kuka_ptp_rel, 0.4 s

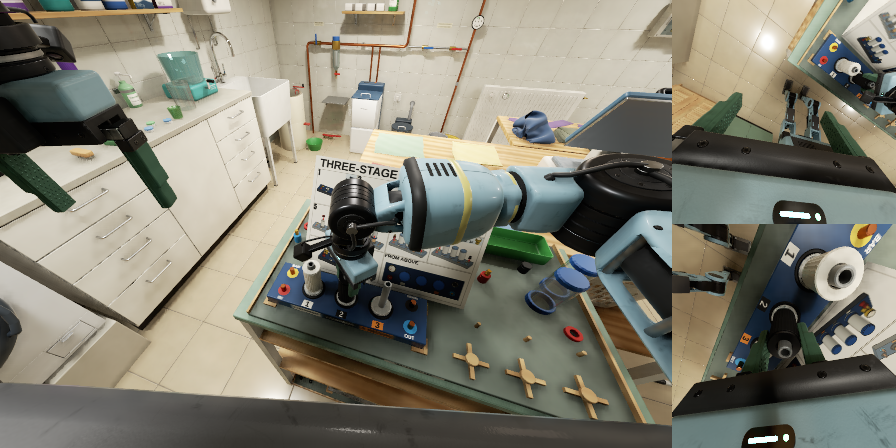R joints 110 15 -100 104 -90 81 -32, 404 -7 966, 0 0 -100, 86 51 0, 38. L joints 139 59 -84 118 122 -110 72, 343 277 1232, 0 0 -100, 11 -99 0, 110. Torso joints 472. Base. Head 3 45. Camera 150 4 1395, 71 4 -71, 5 -100 0

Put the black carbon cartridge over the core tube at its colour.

R: PTP_REL {A1 -0.04, A2 -0.02, A3 -0.04, A4 -0.01, A5 -0.15, A6 -0.09, A7 0.05}
R: GRIP(48.8)
